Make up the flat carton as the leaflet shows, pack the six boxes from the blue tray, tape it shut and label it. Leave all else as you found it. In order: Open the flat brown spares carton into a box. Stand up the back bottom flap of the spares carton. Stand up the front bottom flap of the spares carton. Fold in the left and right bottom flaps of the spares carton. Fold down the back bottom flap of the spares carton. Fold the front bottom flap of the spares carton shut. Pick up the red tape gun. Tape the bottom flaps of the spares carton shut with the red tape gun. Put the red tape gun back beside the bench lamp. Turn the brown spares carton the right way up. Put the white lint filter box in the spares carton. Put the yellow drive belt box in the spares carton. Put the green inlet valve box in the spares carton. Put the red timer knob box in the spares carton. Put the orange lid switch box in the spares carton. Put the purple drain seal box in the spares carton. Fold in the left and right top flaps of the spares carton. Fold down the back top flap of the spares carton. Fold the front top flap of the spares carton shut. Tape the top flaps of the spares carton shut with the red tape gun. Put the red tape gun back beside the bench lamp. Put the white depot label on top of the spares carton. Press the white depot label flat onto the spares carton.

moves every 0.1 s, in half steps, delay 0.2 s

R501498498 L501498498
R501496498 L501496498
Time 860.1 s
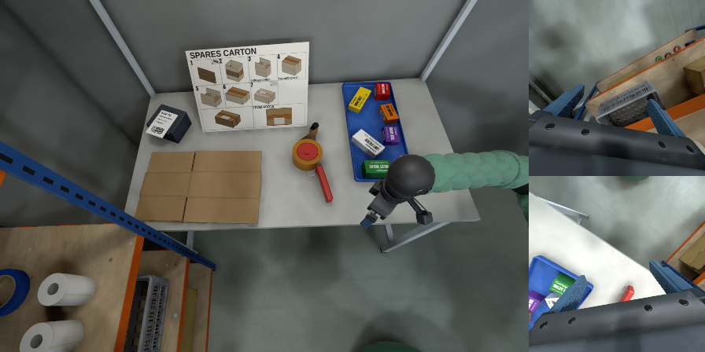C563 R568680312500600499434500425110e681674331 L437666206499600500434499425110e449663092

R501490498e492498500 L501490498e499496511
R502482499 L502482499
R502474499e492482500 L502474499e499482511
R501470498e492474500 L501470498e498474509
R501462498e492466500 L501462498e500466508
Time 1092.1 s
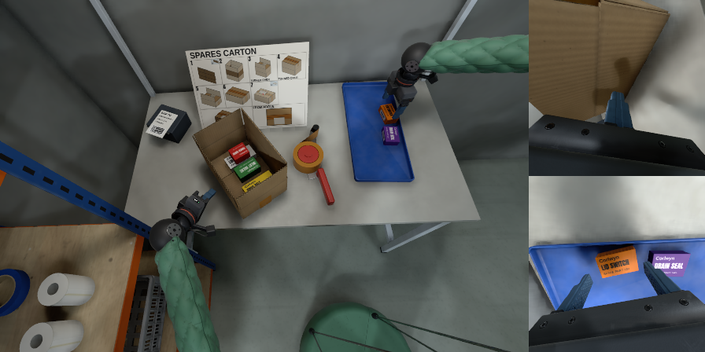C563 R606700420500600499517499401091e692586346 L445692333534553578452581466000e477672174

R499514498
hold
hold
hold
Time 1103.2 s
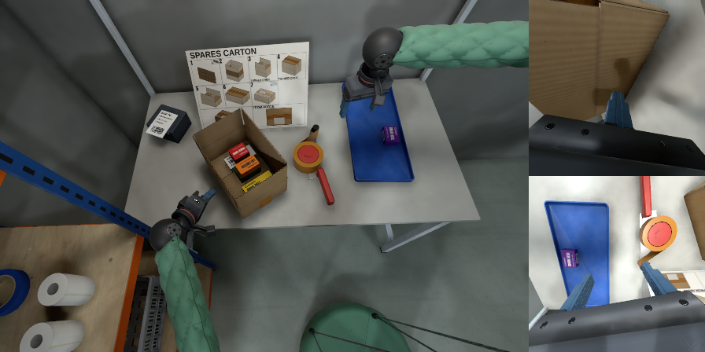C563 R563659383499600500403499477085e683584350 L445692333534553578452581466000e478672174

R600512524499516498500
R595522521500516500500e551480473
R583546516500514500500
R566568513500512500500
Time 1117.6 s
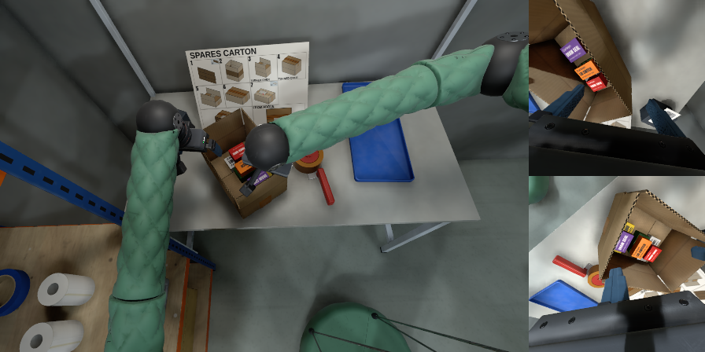C563 R492656333494595531405486527000e614596357 L443656350508597524401504515110e436635214

R515498481514472498500 L510490522493530510500
R514500484513472496500 L511492524492530508500
R512506484513472496500 L510498522491532507500
R509512487514472498500e503488503 L508500523493534504500
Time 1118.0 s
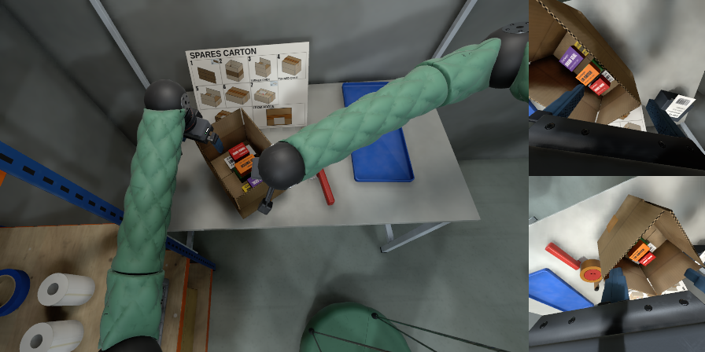C563 R495656329488591539401486503000e615593359 L444655355504599516407498537110e435628223

R504520493512472499500 L508500521493532504500
R499526498513472496500 L510500520493532504500
R498532501513472496500 L510500522493532506500
R496532501514470498500e499496502 L508500523493532506500
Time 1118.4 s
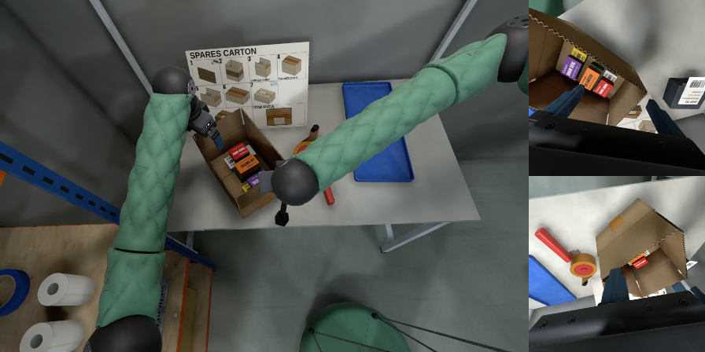C563 R497660327480587546403489478000e617590360 L446656361503600508421498561110e435621233

R498532501514470498500 L505504519493532504500
R498532501514472498500 L506516515493532504500
R498528501512476497500 L505532511497520503500
R498522501510480497500 L502546506
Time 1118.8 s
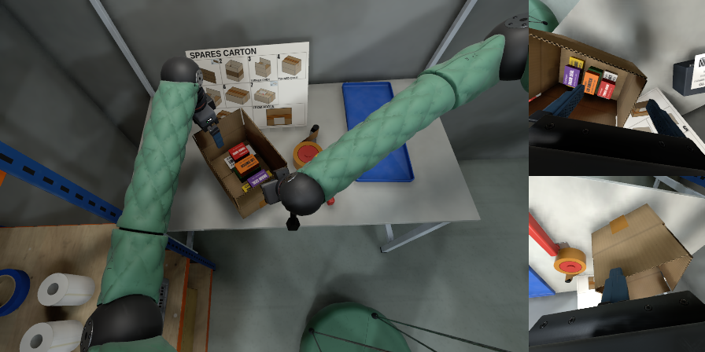C563 R496668328471582549410495456000e617590360 L447657366501600502439499579110e437617240

R496516499506484500500 L501542502
R497510497504488501500e496496501 L502528499
L502512499
hold
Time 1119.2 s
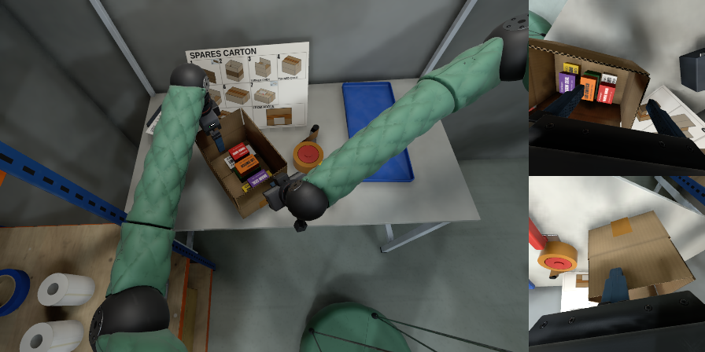C563 R495673328465579550417499444000e617589360 L448666368500600500443500582110e439619241

R501498498
L501496498
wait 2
L499496496
R499498496
hold
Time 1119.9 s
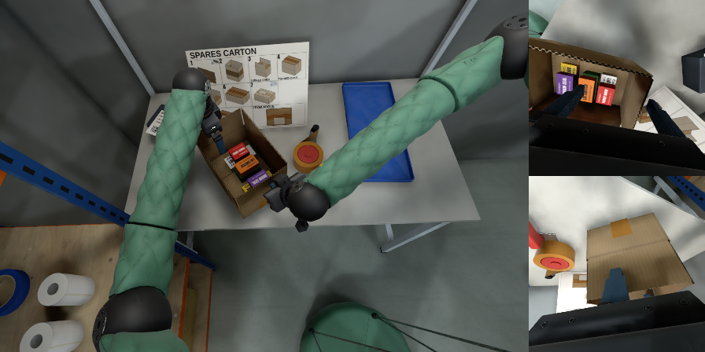C563 R495673328464579550418499443000e617589360 L448668368500600501443500582110e439619241

hold
hold
R493498506 L506496490
R486498516502500499500 L510496485
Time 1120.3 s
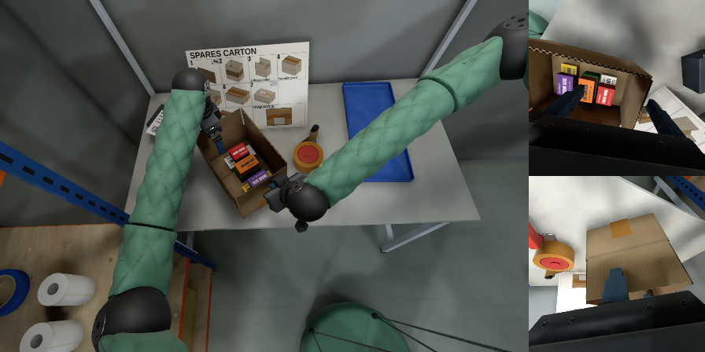C563 R495673328464579550418499443000e617589360 L447668367500600501443500582110e439619240

R482496524504500501500 L512498482
R481496528505500505500e489496499 L509500481
R480502531508500506500 L512500478
R478506533510500506500 L516502475
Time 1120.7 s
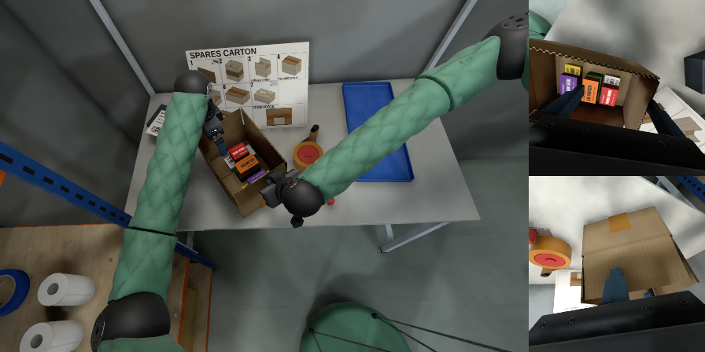C563 R492673332464578551418500443000e616589360 L449667365500600501443499582110e438620238

R480514531508500506500 L518502474
R483516528508500506500 L520504474
R487518520507500504500e486512494 L520508474
R492516515507500504500 L520512474
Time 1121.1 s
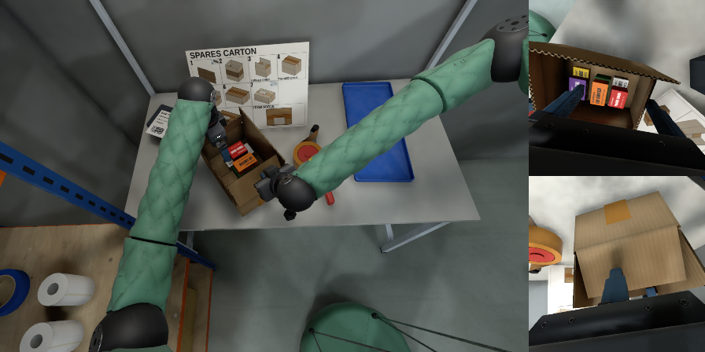C563 R487675339461573556418499443000e615590359 L452668360500600501443499582110e437622234

R493516512507500504500 L516514475
R496516509505500505500 L516518477
R498520507505500503500 L514522477
R497522505505502503500 L513524480
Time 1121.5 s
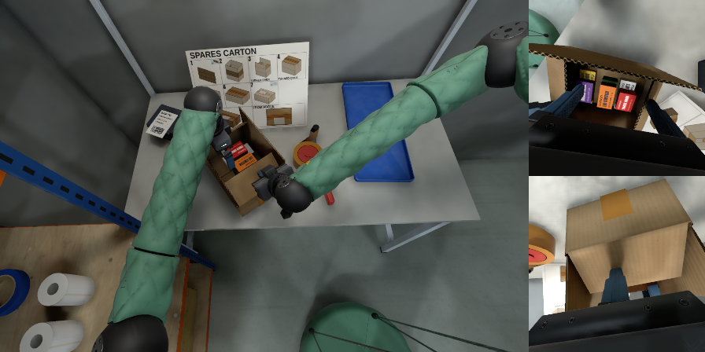C563 R485678342458568560418500443000e613592358 L455671355500600501443499582110e437625230

R499520502505502503500e486514494 L512524482
R501518502505500503500 L512526482
R501518502504500501500 L510528485
R502516501504500501500 L507526488
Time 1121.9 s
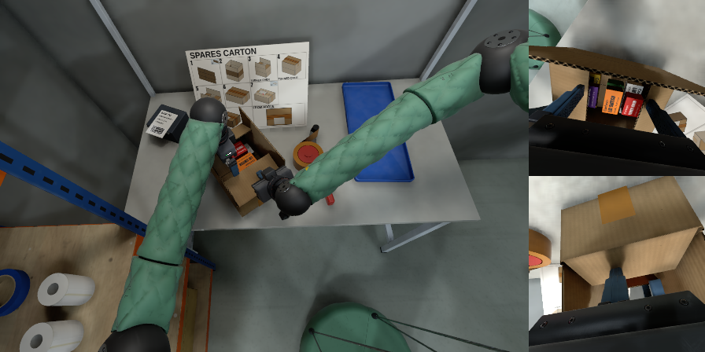C563 R484682343456565562418499443000e612595357 L458677352500600501443499582110e437628227

R504514501502500501500 L506526492
R504512501 L506528492
R502508501500500500500 L505528495
R502506499 L503526497
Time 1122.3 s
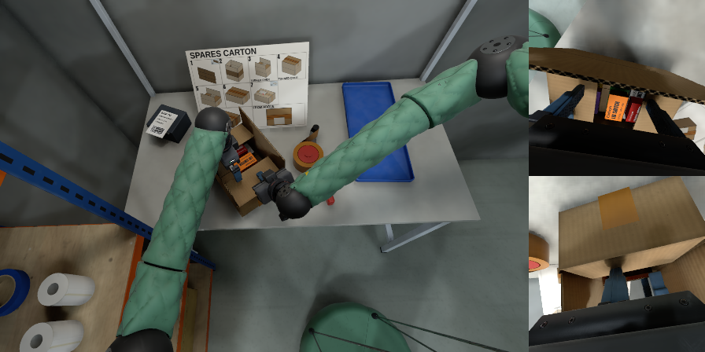C563 R484685344455562564418500443000e612598356 L459682350500600501443499582109e438631225

L504518499
R504502499500500500500 L502512499
L502506499
hold
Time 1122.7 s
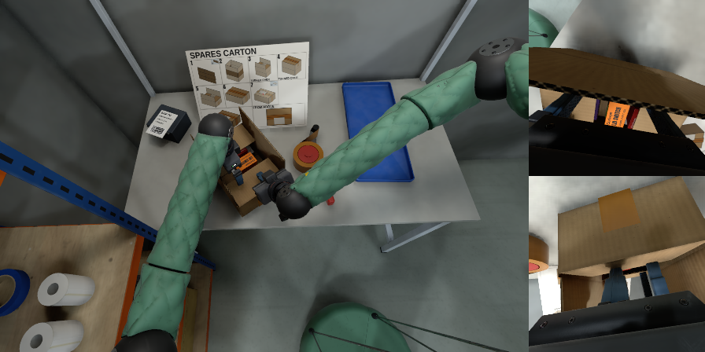C563 R484686344455562564418500443000e612598356 L460688350500600501443499582109e440633224

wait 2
R501498498
R505490495499498498500
R509476489496496495500e498480509
R516456483493492490500
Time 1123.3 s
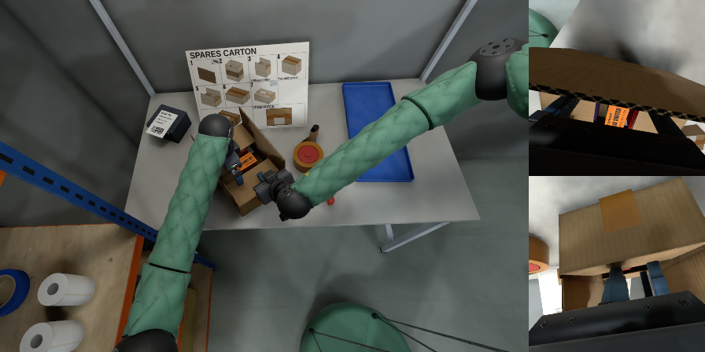C563 R484686344455562564418500443000e612599356 L460688350500600501443500582110e440633224

R526438474489488484500e512444521
R529430477488484480500
R528434488490482478500e513424525
R527444499489480476500
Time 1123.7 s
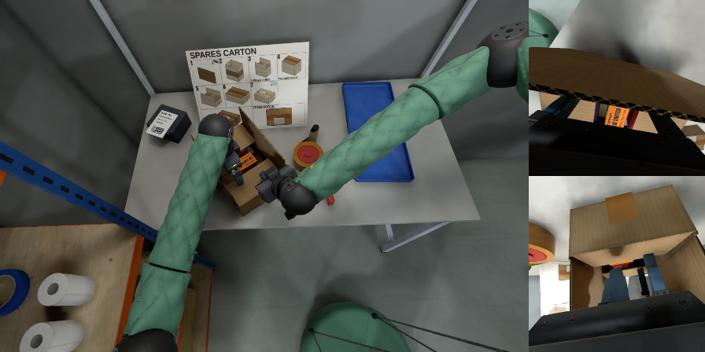C563 R487678341456568559421503438000e615591359 L460688350500600500443500582110e440633224

R527450509489478474500
R528452519490478472500
R526458520491478474500e508424514
R523464525489478476500
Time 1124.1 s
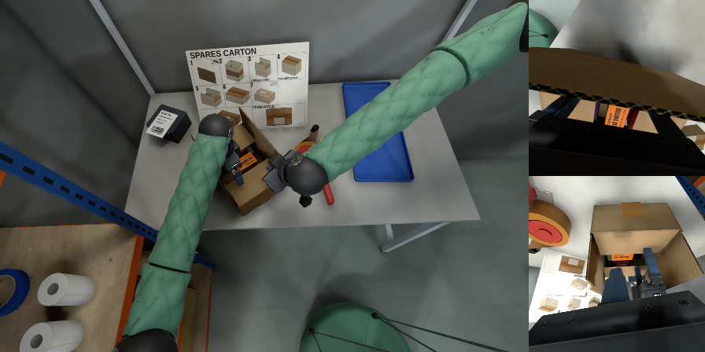C563 R494665341463581545435512425000e620570365 L460688350500600500443500582110e440633224

R521472530488474479500
R512482530489472482500
R508490535488472487500
R505496540487470489500e507468502
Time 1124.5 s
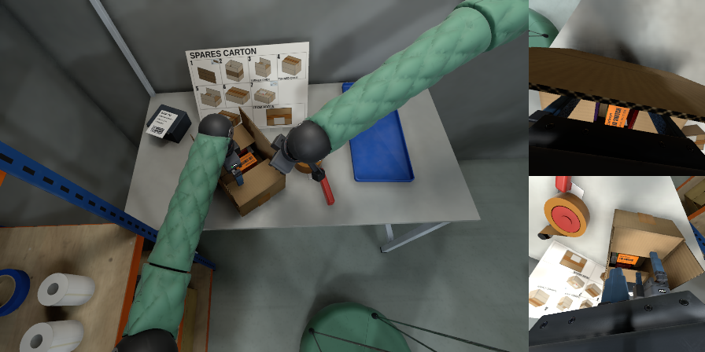C563 R499658347470590533452515414000e624557367 L460688350500600500443500582110e440633224

R503498541487468489500
R499496542489468489500
R501500541489470489500
R499498540489470489500
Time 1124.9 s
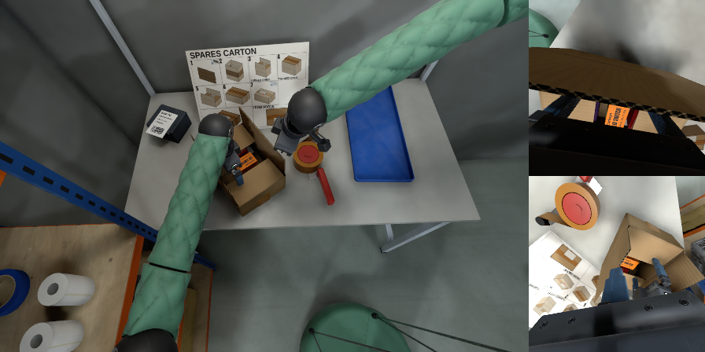C563 R500657355472594519471511405000e627551368 L460688350500600500443500582110e440632224

R498498536489470491500
R494502537490470494500e479512500
R487508537490468501500
R481512535491468507500
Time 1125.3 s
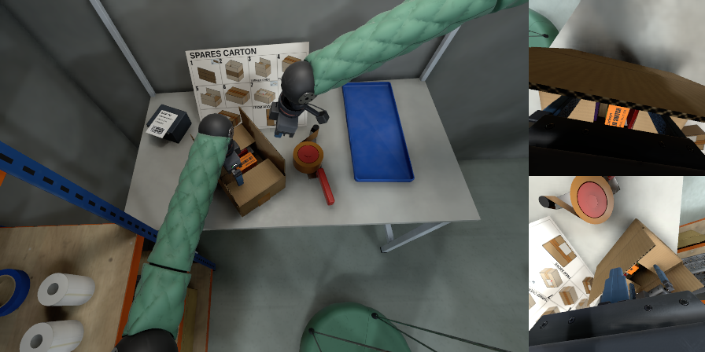C563 R499658364477597505495504400000e626548368 L460688350500600500443500582110e440632224

R475514536491468511500
R474516534491468511500e474552495
R474516534493466510500 L502500499
R474516532493468510500
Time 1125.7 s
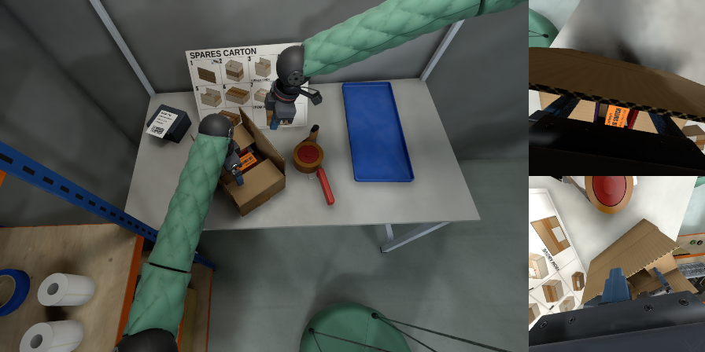C563 R495661373474596492519496402000e625554368 L460688350500600500443500582110e440633224

R472518533493468510500
R473516528494470510500
R474514524494474510500
R477512515496480509500
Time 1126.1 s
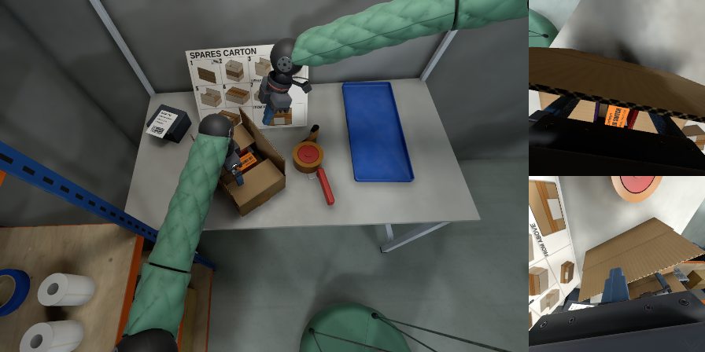C563 R489665381470593478542492410000e620564366 L460688350500600500443500582110e440633224

R479508506498486507500
R486504502501492504500
Re471512494
hold
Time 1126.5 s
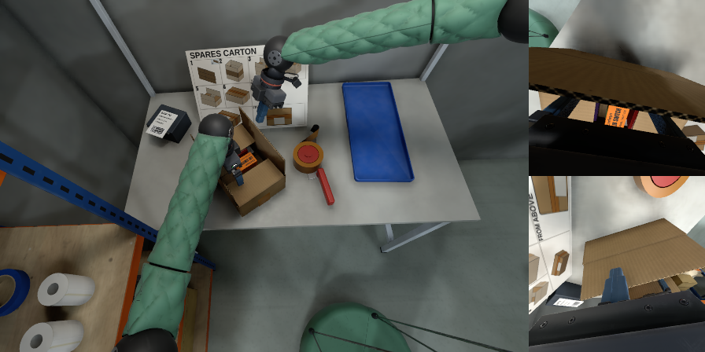C563 R483669385469590470557492418000e615573364 L460688350500600500443500582110e440633224

hold
hold
R491496490
R481496485499500502500
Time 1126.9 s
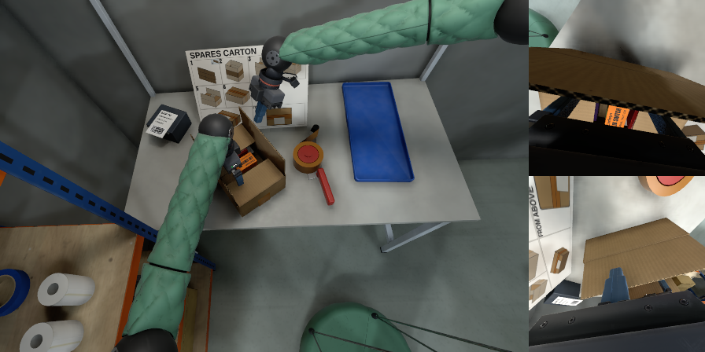C563 R482669385469590470558493419000e614572364 L460688350500600500443500582110e440633224

R476494480495500505500
R476496482493502510500
R476498480491502513500e478534489
R476500480491502513500
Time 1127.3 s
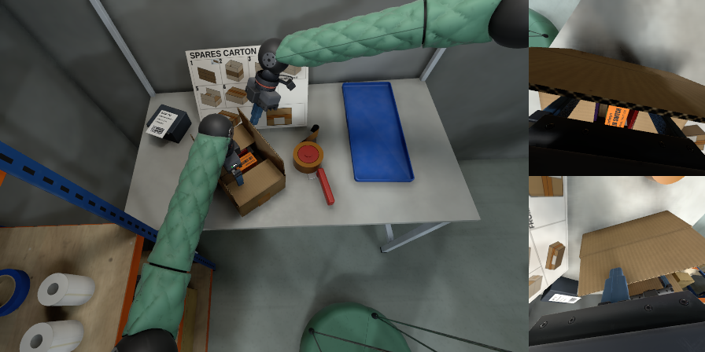C563 R478668382466588468558493419000e612574364 L460688350500600500443500582110e440633224

R474504480491502513500
R473508477492500515500
R475512476492500515500
R477516475491500513500
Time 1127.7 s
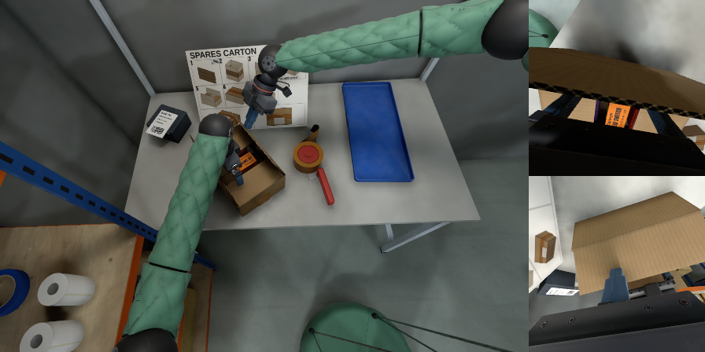C563 R473670379457582463557493418000e612579362 L459688350500600500443500582109e440633224

R478518479491500513500
R480520481491500513500
R483520484493502510500
R486520485494502508500e470538481
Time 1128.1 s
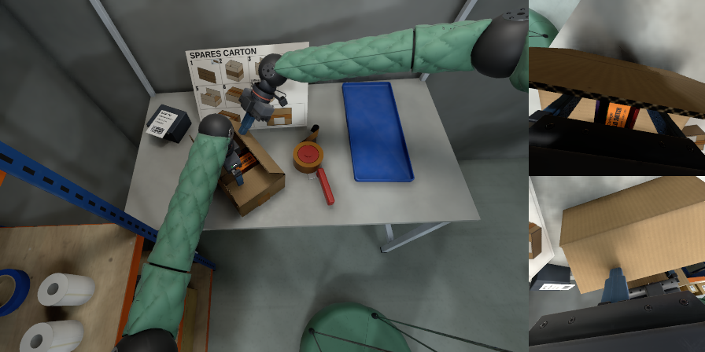C563 R469673375449575458558493419000e612587360 L459688350500600500443500582109e440633224

R491514490497500505500
hold
hold
hold
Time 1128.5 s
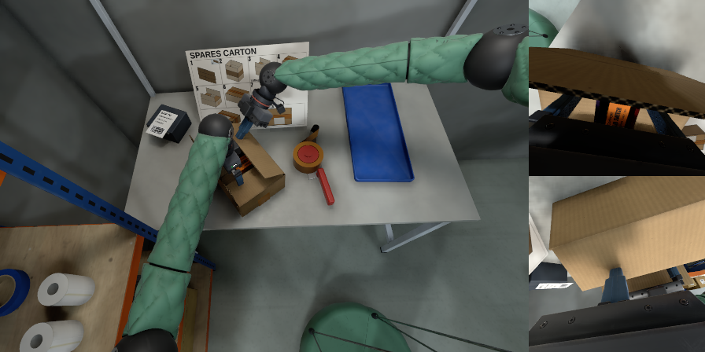C563 R466676374445570455558493419000e611593358 L459688350500600501443499582109e440633224

R496510493500500500500
R493518491
R493522490499500502500
R493520491
R496520493
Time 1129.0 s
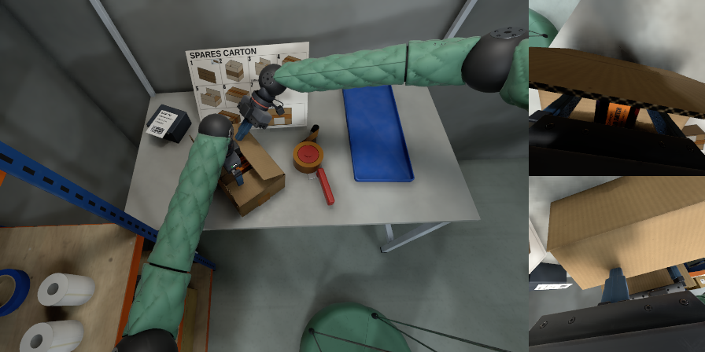C563 R465678373444570455558493419000e609596356 L459688350500600501443499582109e440633224

R496518495500500500500
R496518495
R499516496500500500500
R499518496
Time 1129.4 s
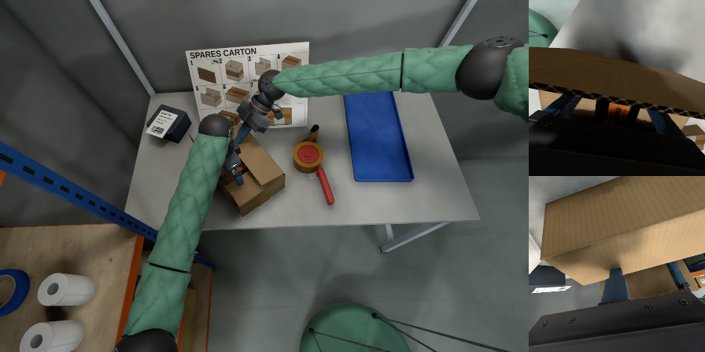C563 R464681372444569454558493419000e608598355 L459688350500600501443499582109e440633224

R499520496500500500500e467518486 L504496499
R501514498 L504484499
L504466499
L504444499502494499500
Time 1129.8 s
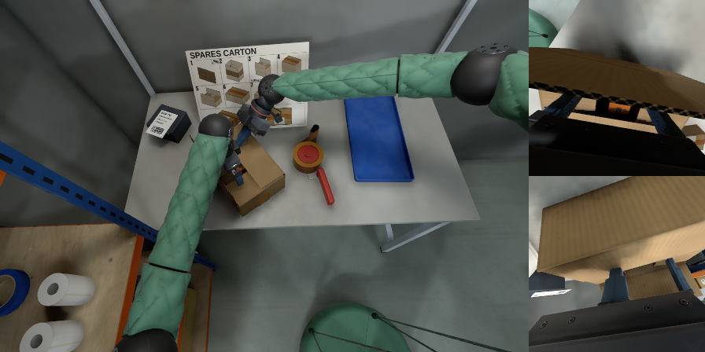C563 R464684372443568454558493419000e607600354 L459688350500600501443499582109e440633224

L501434498504488499500
L501454498
L499482498
hold
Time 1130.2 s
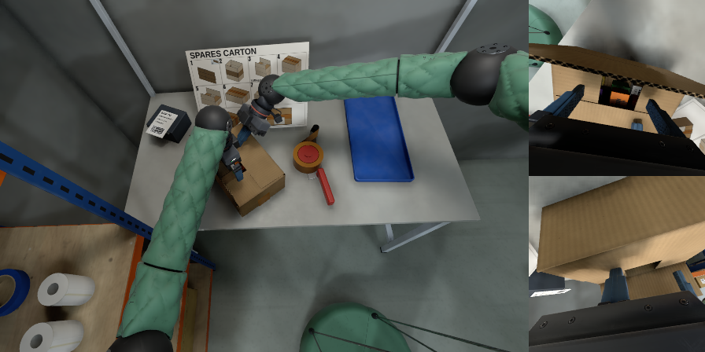C563 R464684372443568454558493419000e607600354 L460678350500600502440498580110e438631224

hold
L503474497504486499460
L503450497508472500460
L503444495510468499460
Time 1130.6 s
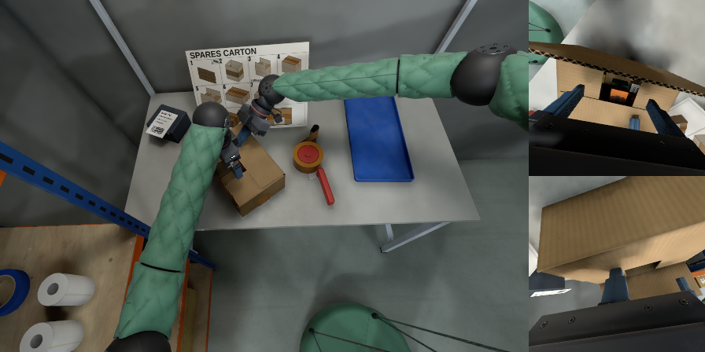C563 R464684372443568454558493419000e607600354 L460676350500600502439498579110e438631224

L505448495510468497460
L502456493510468497466
L502464493510468497500
L499478490510468497500
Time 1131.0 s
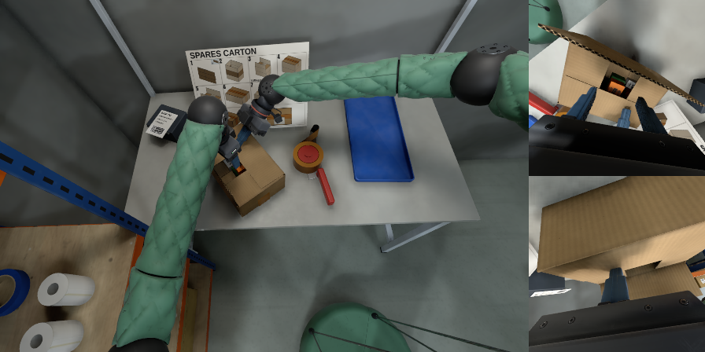C563 R464684372443568454558493419000e607600354 L460666349500600509423494564070e437632221

L499486488510468499500
L498488486510468499500
L498490484510468499500
L496490485510468499500
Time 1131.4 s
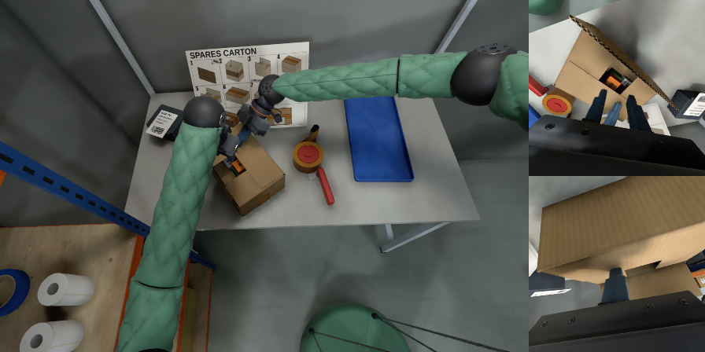C563 R464684372443568454558493419000e607600354 L460660347498598518409491540035e439636216

L498492484510468497500
L498490486510468497500
L496490487510468499500
L496490487510468499500
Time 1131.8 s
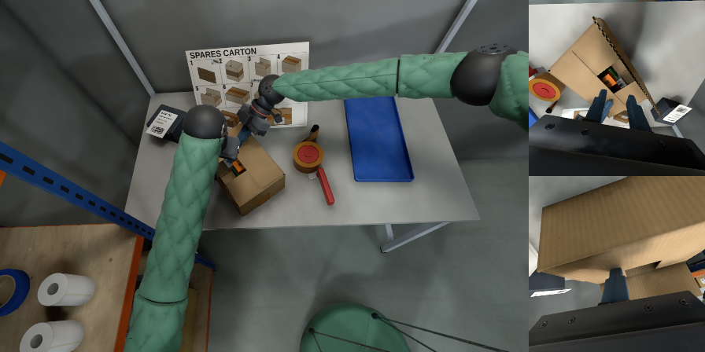C563 R464684372443568454558493419000e607600354 L459659344495597523402490519035e440640212

L498492484510468497500
L498494484510468497500
L498494486510468499500
L498498486510468499500
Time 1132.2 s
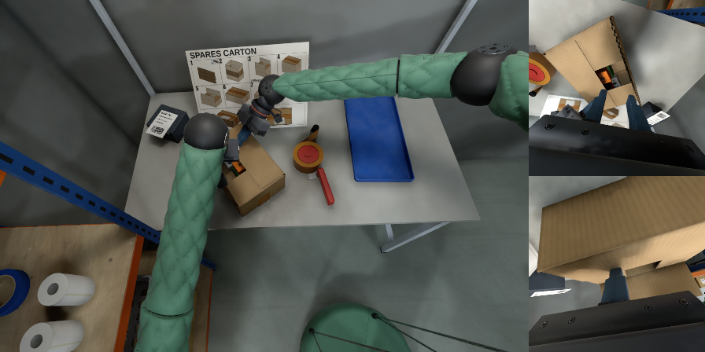C563 R464684372443568454558493419000e607600354 L459657341490595529401492494035e443644207

L496500487510468499500
L496502485510470499500
L496500487510468499500
L496504487510468497500
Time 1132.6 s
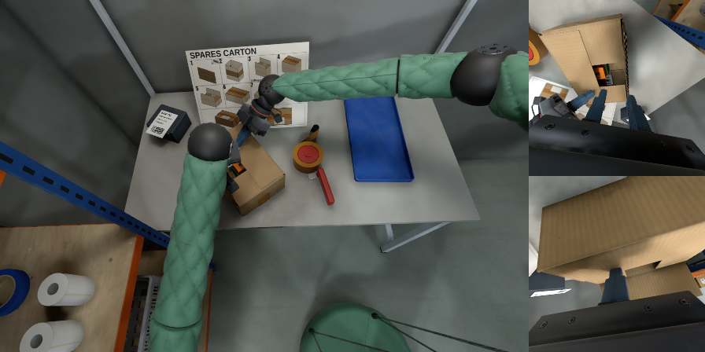C563 R464684372443568454558493419000e607600354 L458657338483593533406495466035e449650202

L497510490510470497500
L496524495506478500500
L496534499504486501500
L496534501502494499500
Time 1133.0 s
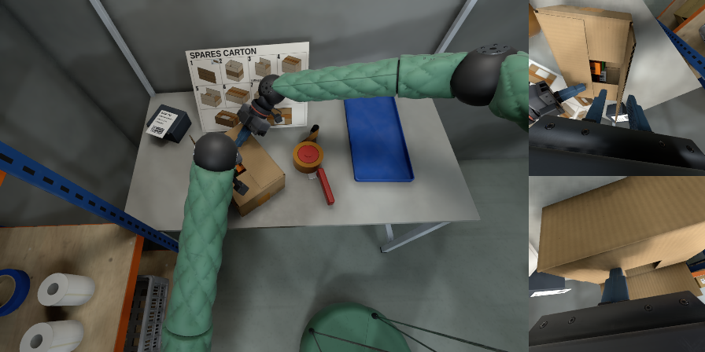C563 R464684372443568454558493419000e607600354 L457659336477591535415499448035e453654200

L497526503500498500500e501500504
L499510502
hold
hold
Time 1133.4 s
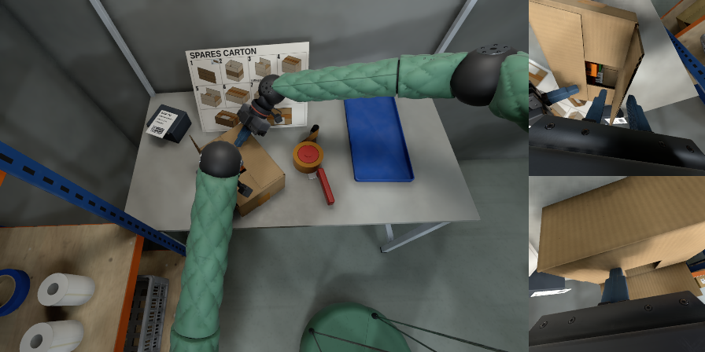C563 R464684372443568454558493419000e607600354 L456666336475590535418500442035e455656198

L512496505
L522496512
L528498517
L525500516
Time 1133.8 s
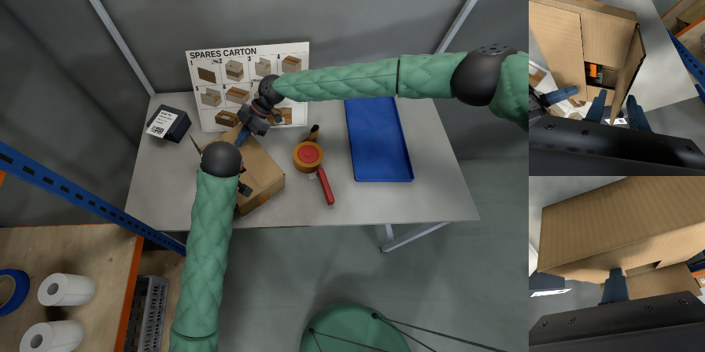C563 R464684372443568454558493419000e607600354 L456666337475590535418499442035e455656199

L525504516
L525506516
L525508516
L525510516
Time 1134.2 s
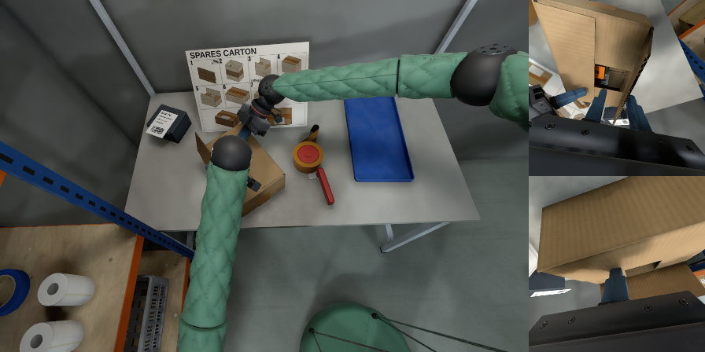C563 R464684372443568454558493419000e607600354 L461667341475590534419499442036e458657203

L525512516
L526514518
L523516516
L522516512
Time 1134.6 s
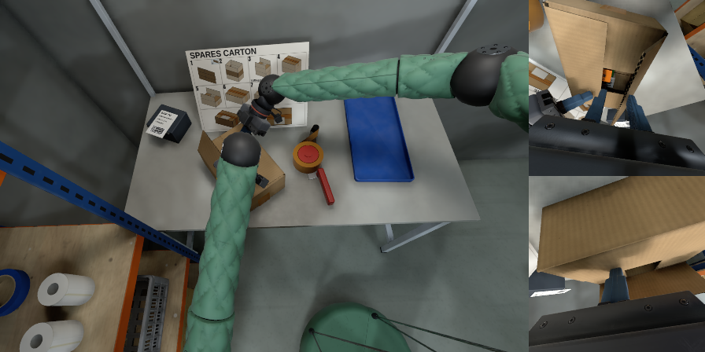C563 R464684372443568454558493419000e606600354 L465669344474590534419499442036e461658206

L522520511
L519524509
L517526508
L514528506
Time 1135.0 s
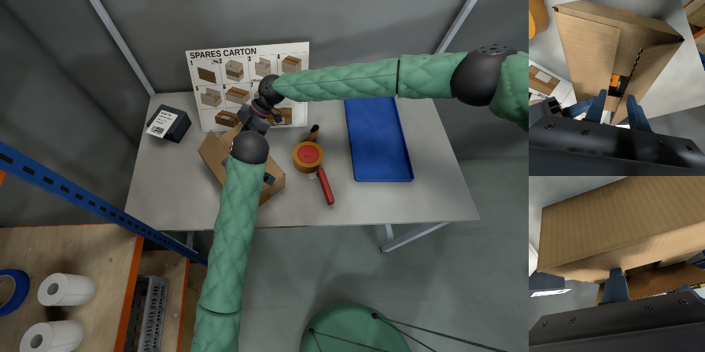C563 R464684372443568454558493419000e606600354 L470673347474590534419499442036e464659208

L511526503
L509524502
L508524500
L506524498
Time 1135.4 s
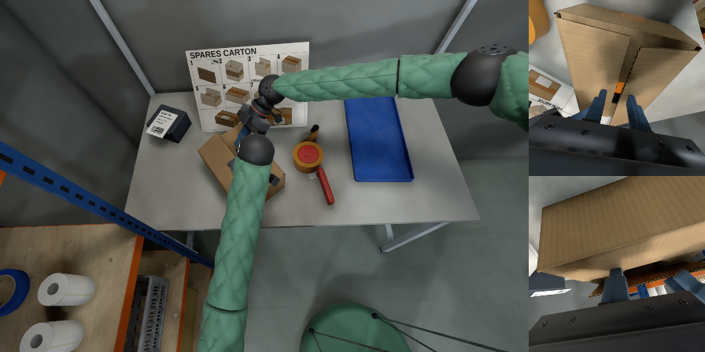C563 R464684372443568454558493419000e606601354 L472678349474590534418499442036e467660209

L504520499
L502516499
L501520498
L501524498e501498504
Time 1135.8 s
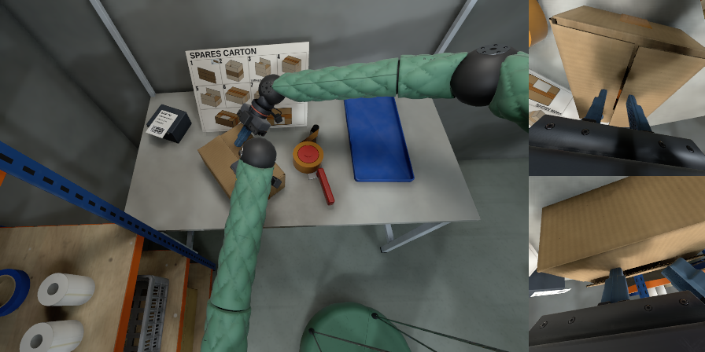C563 R464684372443568454558493419000e606601354 L473682349474590535418499442036e468661208

L501516498
L499514498
hold
hold
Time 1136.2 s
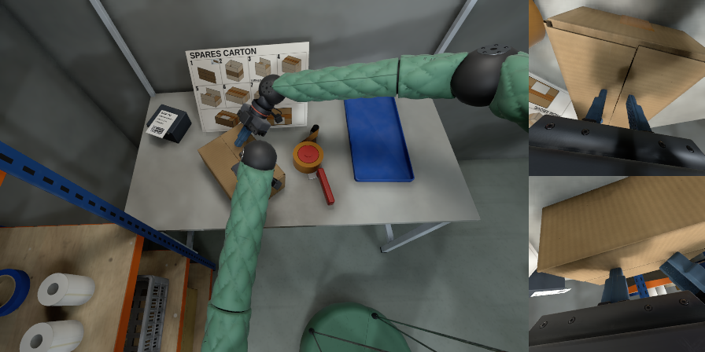C563 R464684372443568454558494419000e606600354 L473685349474590535418499442035e468661208

R509496504505498496540
R521482509511494495540
R537464513519490493540
R553458510524486489540e524444526
